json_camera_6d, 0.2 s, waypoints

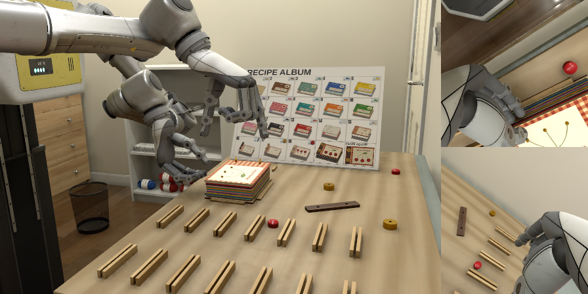R 24 -32 729, 4 97 25, 93 6 -36, 64, tips 10 -3 135, 19 107 136, 6 47 92, -12 42 90. L -43 48 951, 87 44 -21, 39 -89 -24, 14, tips 16 -35 134, 25 -66 136, 6 -66 135, -11 -67 131. Base. Camera 1198, -4 -97 -25
{"right": {"position": [0.024, -0.032, 0.729], "rotation": [0.359, -0.246, 0.900, 0.933, 0.058, -0.356], "gripper": 0.064, "thumb": [0.010, -0.003, 0.135], "index": [0.019, 0.107, 0.136], "middle": [0.006, 0.047, 0.092], "ring": [-0.012, 0.042, 0.090]}, "left": {"position": [-0.043, 0.048, 0.951], "rotation": [0.295, -0.121, 0.948, 0.395, -0.888, -0.236], "gripper": 0.014, "thumb": [0.016, -0.035, 0.134], "index": [0.025, -0.066, 0.136], "middle": [0.006, -0.066, 0.135], "ring": [-0.011, -0.067, 0.131]}, "base": [0.000, 0.000, 0.000]}

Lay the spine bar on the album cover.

{"right": {"position": [0.024, -0.032, 0.729], "rotation": [0.359, -0.247, 0.900, 0.933, 0.058, -0.356], "gripper": 0.074, "thumb": [0.009, -0.010, 0.134], "index": [0.017, 0.112, 0.134], "middle": [0.006, 0.047, 0.082], "ring": [-0.011, 0.043, 0.073]}, "left": {"position": [-0.043, 0.048, 0.951], "rotation": [0.295, -0.121, 0.948, 0.395, -0.888, -0.236], "gripper": 0.014, "thumb": [0.016, -0.036, 0.134], "index": [0.025, -0.066, 0.136], "middle": [0.006, -0.066, 0.135], "ring": [-0.011, -0.067, 0.132]}, "base": [0.000, 0.000, 0.000]}
